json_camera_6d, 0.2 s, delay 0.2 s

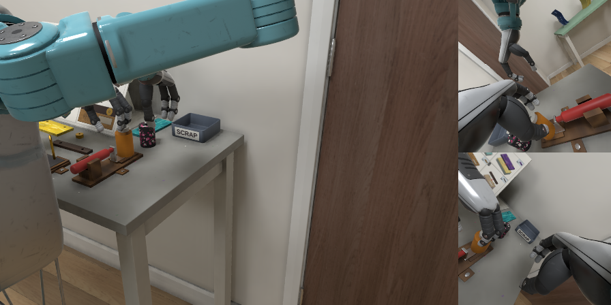R -155 -77 898, -1 89 45, 43 -40 81, 45, tips 15 17 124, 23 77 125, 6 77 125. L -286 -66 965, 17 91 37, -96 8 25, 42, tips 15 -19 124, 24 -76 126, 6 -76 125. Base. Camera 1277, 1 -89 -45
{"right": {"position": [-0.155, -0.077, 0.898], "rotation": [-0.903, -0.206, 0.377, 0.429, -0.404, 0.808], "gripper": 0.045, "thumb": [0.015, 0.017, 0.124], "index": [0.023, 0.077, 0.125], "middle": [0.006, 0.077, 0.125]}, "left": {"position": [-0.286, -0.066, 0.965], "rotation": [-0.202, 0.399, -0.895, -0.965, 0.076, 0.252], "gripper": 0.042, "thumb": [0.015, -0.019, 0.124], "index": [0.024, -0.076, 0.126], "middle": [0.006, -0.076, 0.125]}, "base": [0.000, 0.000, 0.000]}

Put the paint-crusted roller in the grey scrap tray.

{"right": {"position": [-0.113, -0.070, 0.868], "rotation": [-0.992, -0.071, 0.106, 0.126, -0.449, 0.885], "gripper": 0.045, "thumb": [0.015, 0.017, 0.124], "index": [0.023, 0.077, 0.125], "middle": [0.006, 0.077, 0.125]}, "left": {"position": [-0.235, -0.111, 1.033], "rotation": [0.048, 0.436, -0.898, -0.999, 0.040, -0.034], "gripper": 0.055, "thumb": [0.015, -0.011, 0.124], "index": [0.024, -0.083, 0.126], "middle": [0.006, -0.083, 0.125]}, "base": [0.000, 0.000, 0.000]}
